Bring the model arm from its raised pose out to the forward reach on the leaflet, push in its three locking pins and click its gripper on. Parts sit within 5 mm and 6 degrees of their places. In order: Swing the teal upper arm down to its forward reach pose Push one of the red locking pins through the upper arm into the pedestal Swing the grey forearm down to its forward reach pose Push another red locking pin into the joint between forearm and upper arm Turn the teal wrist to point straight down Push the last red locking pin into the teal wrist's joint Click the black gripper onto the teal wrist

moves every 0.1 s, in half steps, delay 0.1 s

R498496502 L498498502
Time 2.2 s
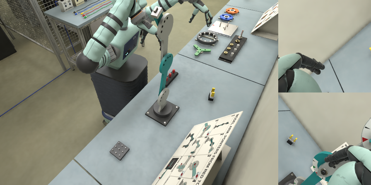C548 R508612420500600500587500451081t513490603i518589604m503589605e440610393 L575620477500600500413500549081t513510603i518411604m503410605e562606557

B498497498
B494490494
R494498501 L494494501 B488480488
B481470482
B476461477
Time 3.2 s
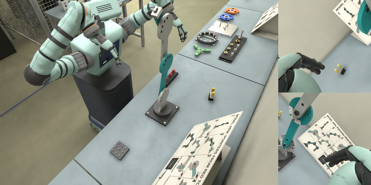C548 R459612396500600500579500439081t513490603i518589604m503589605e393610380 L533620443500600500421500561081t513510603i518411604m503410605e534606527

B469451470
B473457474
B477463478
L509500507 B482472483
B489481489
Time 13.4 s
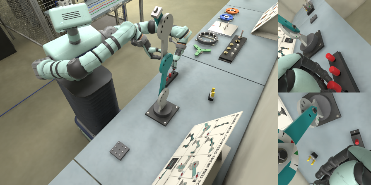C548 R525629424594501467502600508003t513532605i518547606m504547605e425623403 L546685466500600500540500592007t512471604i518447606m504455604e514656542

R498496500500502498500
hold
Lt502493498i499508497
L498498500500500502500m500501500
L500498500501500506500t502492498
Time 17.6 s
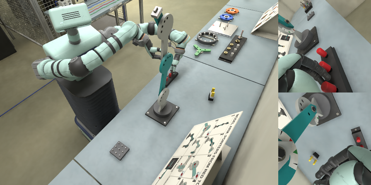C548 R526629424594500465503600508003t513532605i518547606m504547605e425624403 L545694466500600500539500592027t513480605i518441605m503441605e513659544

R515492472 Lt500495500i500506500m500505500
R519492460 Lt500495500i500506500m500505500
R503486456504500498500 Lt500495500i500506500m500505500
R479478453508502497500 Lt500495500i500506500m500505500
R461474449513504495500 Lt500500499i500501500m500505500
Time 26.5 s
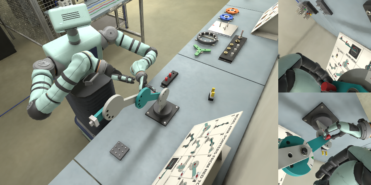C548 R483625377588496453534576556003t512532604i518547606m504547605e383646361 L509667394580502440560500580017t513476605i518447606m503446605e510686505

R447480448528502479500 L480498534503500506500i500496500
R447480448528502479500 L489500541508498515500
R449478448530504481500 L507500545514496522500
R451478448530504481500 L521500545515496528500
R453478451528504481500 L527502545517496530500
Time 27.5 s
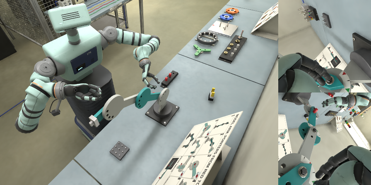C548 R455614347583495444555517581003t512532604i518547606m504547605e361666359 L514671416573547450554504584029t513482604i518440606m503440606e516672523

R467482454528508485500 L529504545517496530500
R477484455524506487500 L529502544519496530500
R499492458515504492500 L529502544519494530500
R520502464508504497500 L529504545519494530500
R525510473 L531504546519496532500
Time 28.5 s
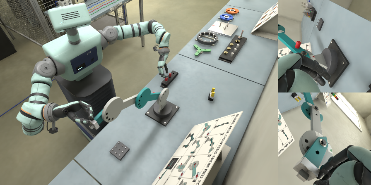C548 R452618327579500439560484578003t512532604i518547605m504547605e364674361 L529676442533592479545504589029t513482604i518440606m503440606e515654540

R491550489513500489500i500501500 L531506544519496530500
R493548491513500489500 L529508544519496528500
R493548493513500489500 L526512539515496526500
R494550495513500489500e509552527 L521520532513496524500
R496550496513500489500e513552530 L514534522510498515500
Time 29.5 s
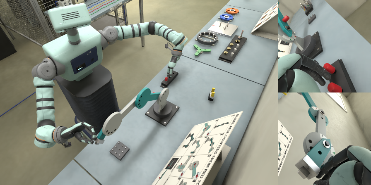C548 R449644323579500439555455571003t512532604i518548605m504547605e364699373 L539691457500600501540500592029t513482604i518440606m503440606e515657540

L498506502
L498500502
hold
Ri501499500
Lt500498501i500504500m501504500
R498500502 L498496502t500496501i500506500m501506500
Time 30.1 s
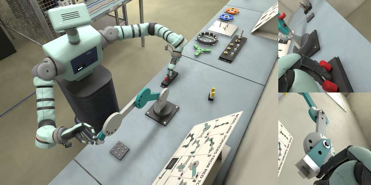C548 R449644323579500439555455571003t512532604i518548605m504547605e364699373 L539694457500600501540500592029t513482604i518440606m503440606e515658540

R498502502502500498500 L496494504498498500500i500506500m500506500
R500504500 Lt499495500i500507500m500506500
R500504500i499499499 Lt499495500i500507500m500506500
Lt500495500i500507500m500506500
Lt500494499i500507499m500506499
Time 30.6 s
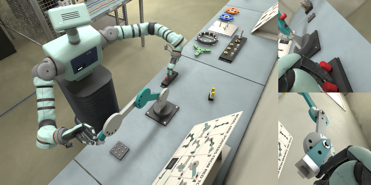C548 R449645323579500439554454570003t512532604i518547605m504547605e364700374 L539693457500600500539500592014t513475605i518449606m504449606e515658541

Lt500499499i500502499m500506499
R498496502 Lt500497499i500504499m500501499
Lt501492498i499507498m500501499
Ri500500501 Lt501489498i499508498m500502499
L500488502
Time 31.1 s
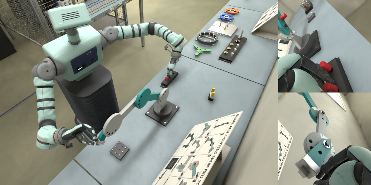C548 R449645323579500439554454570003t512532604i517547605m504547605e364700374 L539693457500600500539500592010t513474605i518451606m503452605e515658541

L500478502i499508497
L498470502m500503498
L498466502t501491497
L498468500t501490497
L498474500
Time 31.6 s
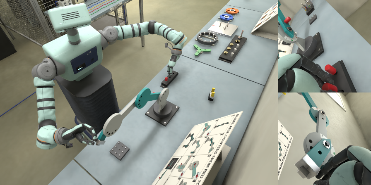C548 R449645323579500439554454570003t512532604i517547606m504547605e364700374 L539687457500600500539500592009t512474605i518452606m503452605e515655540

L498486502
hold
Ri500500499 Lt502489497i500508497
hold
L496494500i499509497
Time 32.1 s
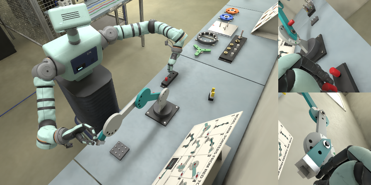C548 R449645323579500439554454570003t512532604i517547606m504547605e364700374 L539685457500600500539500592009t512474605i518452606m503452605e515654540

L492488497498500498500t502488496
R496494500 L489480491497500494500
R494490499 L476472479492502485500
R494488499502502498500 L462464466486502478500m501503499
R496490500 L453464456485502474500i499510496
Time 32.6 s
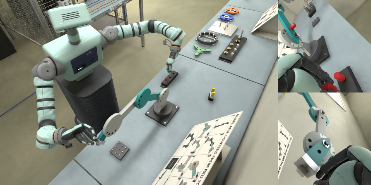C548 R449645323579500439554454570003t512532604i517547605m504547605e364700373 L536681454506600496539501592009t512473604i518451606m503452605e515653540

R496492500 L449466452483502472500
L447466450481502470500
L447468450481502470500
L445468448481502470500
L446468446481502470500
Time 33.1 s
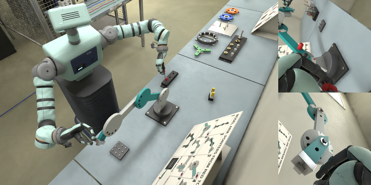C548 R448644323579500438555453569003t512532604i517547605m504547605e364700373 L522671438535591479542504591009t512473604i517452606m504452605e516652537

L446470446481502470500
L444470443481504470500
L444470441483504470500
L442472441483502470500
L442470441481502468500
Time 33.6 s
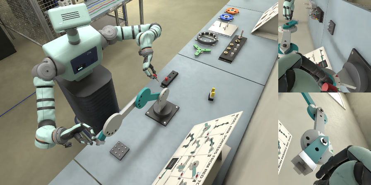C548 R448644323579500438555453569003t512532604i517547605m504547605e364700373 L510664423557575466545506589009t512473604i517452606m504452605e518653524

L442470439483504468500
L440470439483504468500
L441470437483504468500
L441470435483504468500
L439470435483504468500
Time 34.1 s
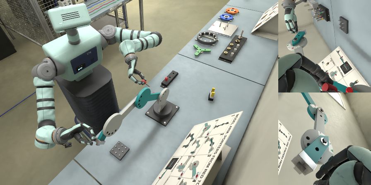C548 R448644323579500438555453569003t512532604i517547605m504547605e364700373 L494656405575548454549505587009t512473604i517452606m504452605e516655500

L439468435483504468500
L439468433485506470500
L439468431485506470500
L445470434485506470500
L464476440489504475500
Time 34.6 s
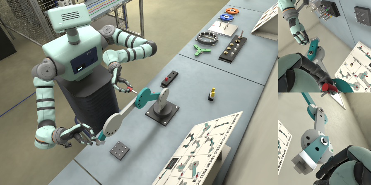C548 R448644322579500438555453569003t512532604i517547605m504547605e364700373 L476645383583515446554502584009t512474604i517452606m504452605e503655472

L487482450492504481500
L506488466
L514494483
L511498495
hold
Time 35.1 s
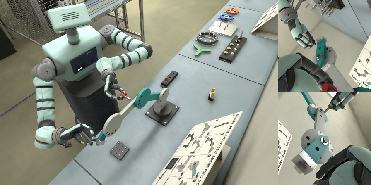C548 R448644322579500438555453569003t512532604i517547605m504547605e364700373 L474642372583503444556500583009t512474604i517452606m504452605e500653468

hold
hold
L502496504
hold
R501496506 L503496506
hold
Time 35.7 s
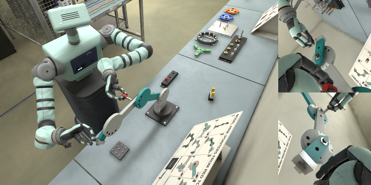C548 R448644322579500438555453569003t512532604i517547605m504547605e364700373 L475642372583503444556500583009t512474604i517452606m504452605e500653468

R501496506 L501496506
hold
hold
hold
L502498502498504498500
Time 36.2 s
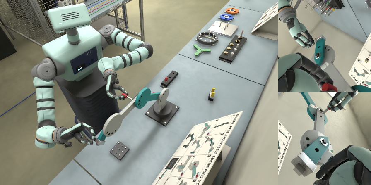C548 R449644323579500438555453569003t512532604i517547605m504547605e364700373 L475642373583503444556500583009t512474604i517452606m504452605e501653469

L504498502496506496500
L506500501496508496500
L511500495498510496500e511492513
L517498490498506498500e507490509
L522496486
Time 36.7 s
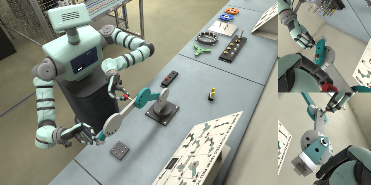C548 R449644323579500438555453569003t512532604i517547605m504547605e364700373 L477642371579499438561499579009t512474604i517452606m504452605e503652471

L522496484
L522496486
L519496490
L515496492
L508496497
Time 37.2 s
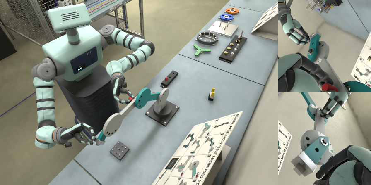C548 R449644323579500438555453569003t512532604i517547605m504547605e364700373 L483642366579499438562500579009t513474604i517452606m504452605e503651472

Lt501488496i500508497m500503499
hold
R502496502
R502496502 Lt500491497i500506498m500502499
R502502504 Lt500497500i500502500m500501500
R504510504 L504498500t500501500i500499500m500499500
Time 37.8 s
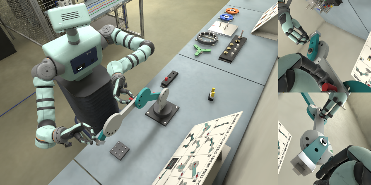C548 R449643323579500438555453569003t512532604i517547605m504547605e364700373 L483642366578499438562500579009t513474604i518452606m504452605e503651472

R507520507507500495500 Lt500501500i499499500m500498500
R509530509513498489500 Lt500502500i499498500m500498500
R509532513518498486500i500500501 L500498504t500502500i500497500m500497500
R510534515520500484500 L495496508t500505500i500493499m500493500
R512532517522500482500i501501501 L486496517t500508500i500489499m500490500
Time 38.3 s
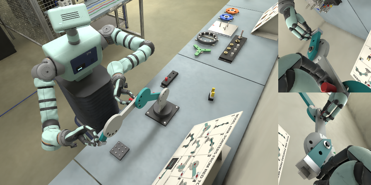C548 R450650324579500439550443565003t512532604i517546605m504547605e366706378 L483643366579499438562500579014t513477605i517450606m504450605e503651472

R514528520524500481500 L479498528502500502500t500505500i500491500
R516526522524500481500 L485504541505498509500t500501500i500495500
R517524524524500483500 L498508550508498515500
R519520526522500482500e538526553 L518516556511496523500
R519516524520500484500 L536520560517494528500
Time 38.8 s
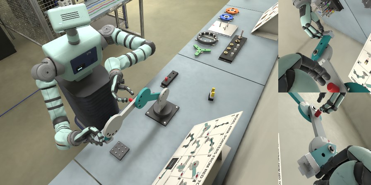C548 R453659329579500439538422549003t512532604i518547606m504547605e373716391 L480644374579506439561500579029t512482605i518440605m504440605e505653475

R516512520515500488500 L543522563519496530500e532490558
R510506515511500491500e508508517 L545522563519496532500e531488562
Ri500500499 L546522561519494532500e527488563
L546524559519494532500
L546522561519494532500
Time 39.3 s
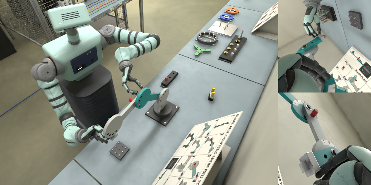C548 R456662333579500439530413538003t512532604i518547606m504547605e378719399 L491652391575537446557504582029t512481605i518440605m504440605e513651491

L546522561521494532500
L546522561521496532500
L546522561519496530500
Ri500500501 L546524561519494530500
L548524560519494532500
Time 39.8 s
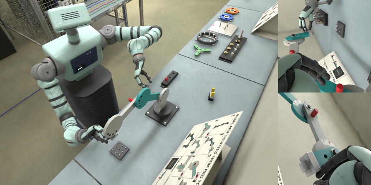C548 R457662333579500439530413538003t512532604i518547605m504547605e378719399 L503660407562567458552505585029t512481605i518440605m504440605e518647510

L548524560519494532500
L546524559521494532500
L546524559519496532500
L546522559519496530500
L546524559519494530500
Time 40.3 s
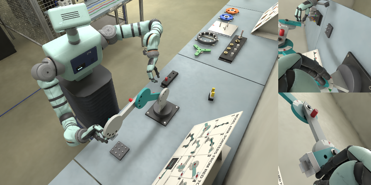C548 R457662333579500439530413538003t512532604i518547606m504547605e378719399 L517669426537590476546505589029t512481605i518440605m504440605e517646529

L546526557519494530500
Ri501501500 L546526557519496530500
L544526557519496530500
L540530553517496528500
L535536544515496524500
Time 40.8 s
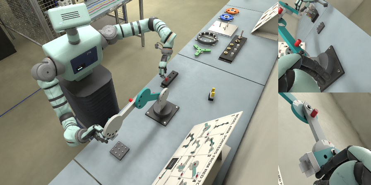C548 R457662333579500439530413538003t512532604i518547605m504547605e378719399 L528676441512599492541503591029t512481605i518440605m504440605e516646534

Ri500501500 L521544530510496515500
L508550515505498507500
L503546506
L500538502
L498526502
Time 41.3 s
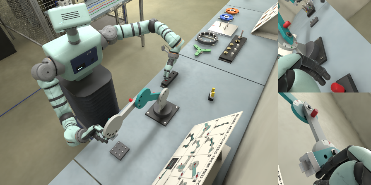C548 R457662333579500439530413538003t512532604i518547605m504547605e378719399 L533689448499600500539501592029t512481605i518440605m504440605e516651536

L498514502
L498504500
hold
hold
hold
Ri500502501
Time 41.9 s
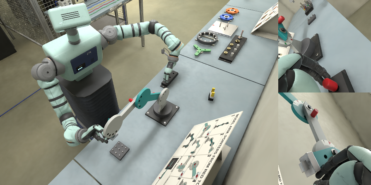C548 R457662333579500439530413538003t512532604i518547605m504547605e378719399 L533694448499600500539500592029t512481605i518440605m504440605e516653536

hold
L496498500
hold
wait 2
R502498504502500498500 L494496501t500494500i500504500m500505500
R503498506e500502500 L492494503500500498500
